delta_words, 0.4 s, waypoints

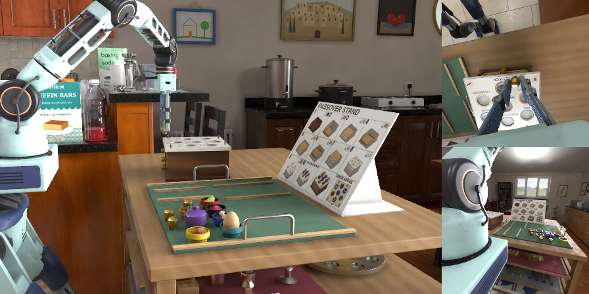R -199 203 1608, -1 100 -1, -33 1 94, 23. Base. Camera 376, 0 17 98, 100 -1 0

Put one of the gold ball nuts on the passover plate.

R left 5 down 6 away 53 ccw 13 close 23 B500500500
